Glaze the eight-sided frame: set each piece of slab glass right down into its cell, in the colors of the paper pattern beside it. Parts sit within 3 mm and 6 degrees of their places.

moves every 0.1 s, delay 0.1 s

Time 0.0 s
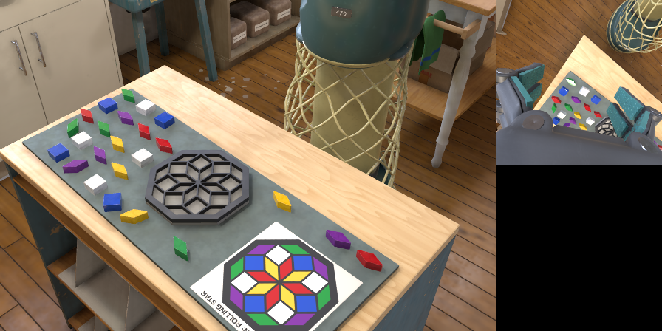C542 R421670628500600500592500462112e508536658

hold
B505500502
B518500508
B533500515
B542501520
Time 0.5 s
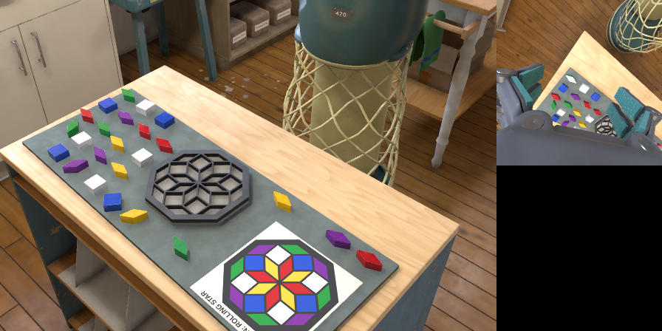C542 R420670621499600499593500463112e507536654

B543501520
B535501515
B520500508
R502498504
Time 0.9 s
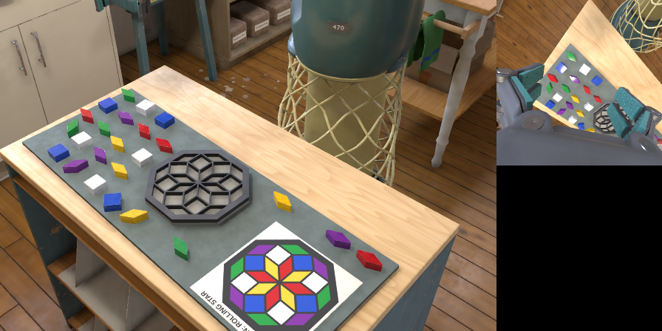C542 R417671595500600501595500468112e503536633

hold
hold
hold
hold
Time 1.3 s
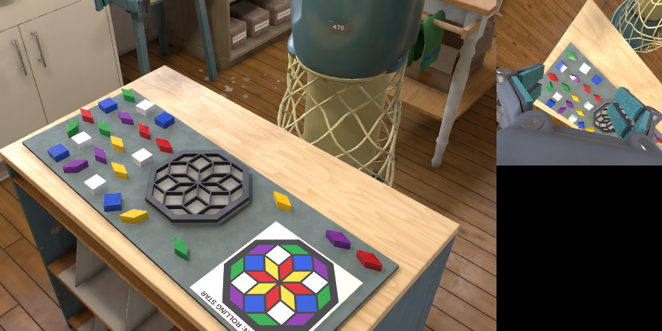C542 R417670596500600500595500468112e502536632

hold
R501501501500499500460
R499511501500495500460e493502494
R497524502500490500460e486506485
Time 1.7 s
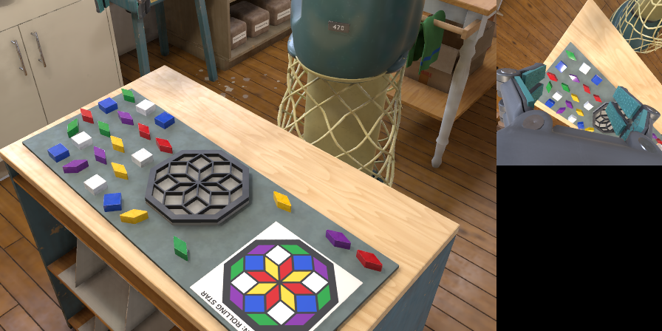C542 R417671596500600500595500470100e502536632

R494538505500486500460e476510479
R493548507500484500472e462512484
R493553508500483500500e451514495
R493553508500483500500e447516501
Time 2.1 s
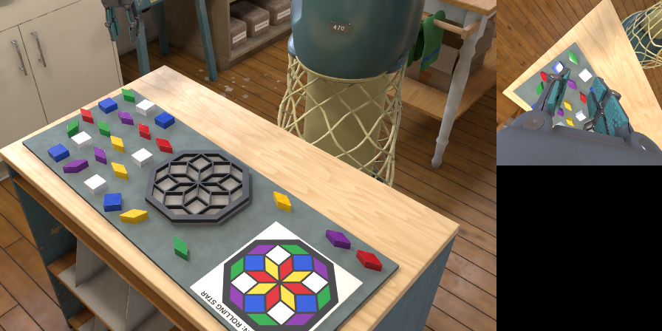C542 R414689598500600500600500491042e491540625

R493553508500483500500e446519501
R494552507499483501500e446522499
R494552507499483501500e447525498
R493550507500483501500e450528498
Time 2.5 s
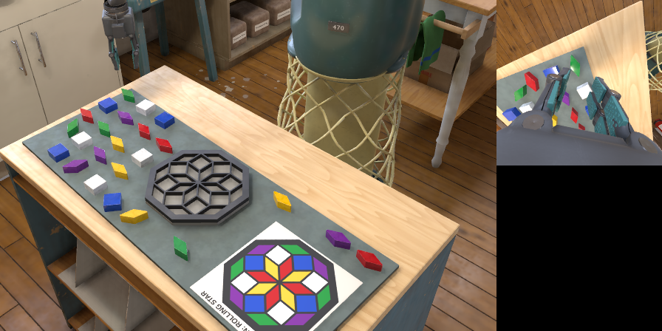C542 R411710601501600500599499514042e466549624

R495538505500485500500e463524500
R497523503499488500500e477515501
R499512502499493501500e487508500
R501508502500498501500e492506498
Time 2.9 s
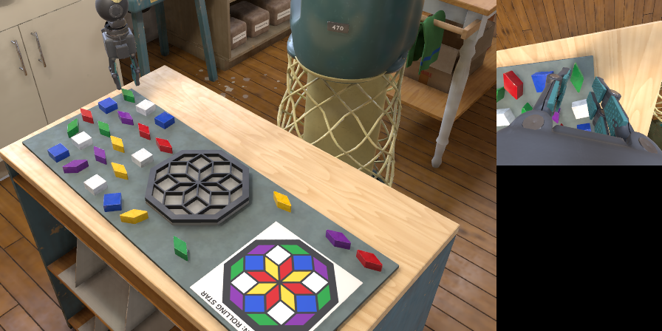C542 R409728603501600500593499536042e450559624

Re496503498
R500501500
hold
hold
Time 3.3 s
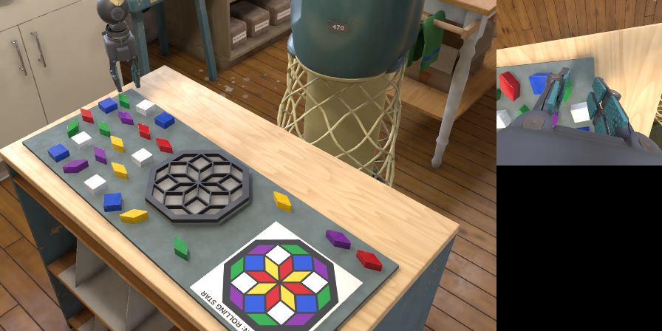C542 R408730604500600500592500538042e447560623

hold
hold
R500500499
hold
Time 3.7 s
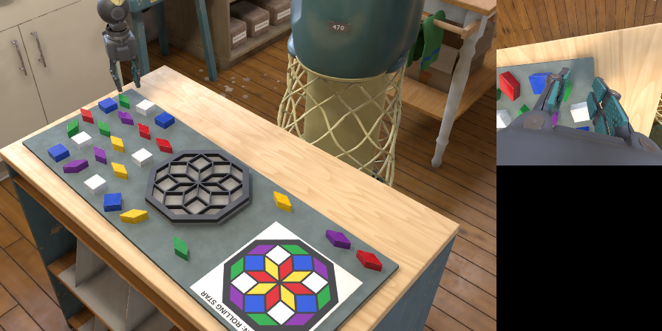C542 R409730604500600500593500538042e447560623

hold
R496492493500501500500
R490486486500503500500
R484491479500504500500
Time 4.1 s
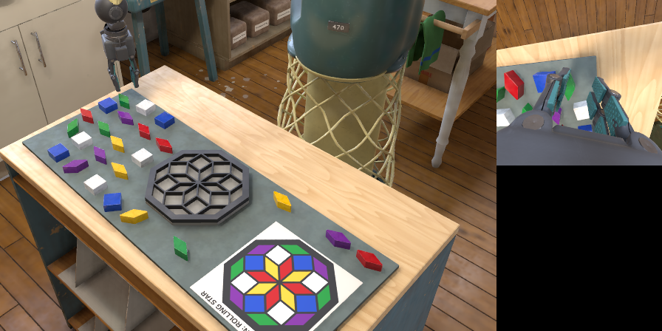C542 R407728601500600500593500537042e448560623

R479500473500504500500
R473504467500505500500
R469502463500505500500
R469500461500505500500
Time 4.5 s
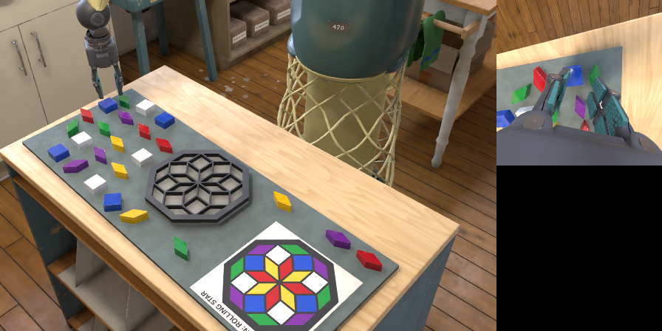C542 R397727588501600500595499530042e447563616

R470499461500505501500
R470502461499505501500e494520475
R470505462499504500500
R476506470500504500500
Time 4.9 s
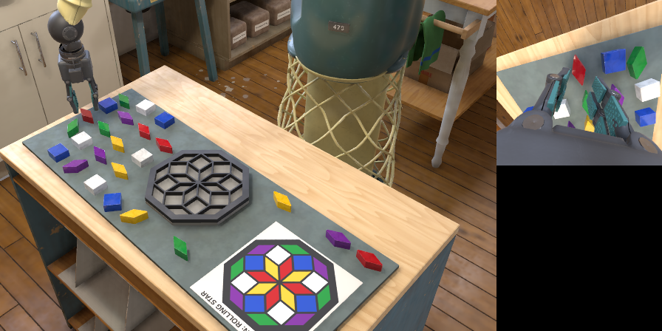C542 R383728571501600500597499523042e444571605

R483506479499504501500
R492503489499502501500
hold
hold
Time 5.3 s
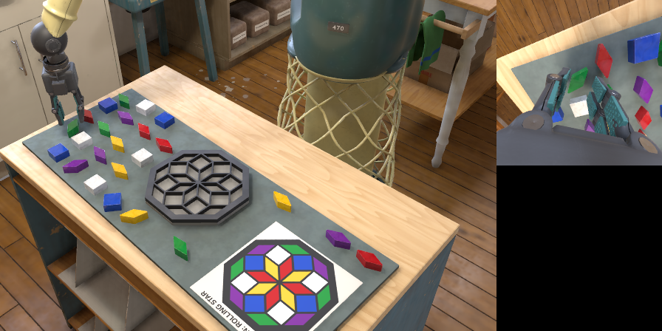C542 R377730563501600501598499519042e441578599

hold
hold
hold
R499507499
R498514498
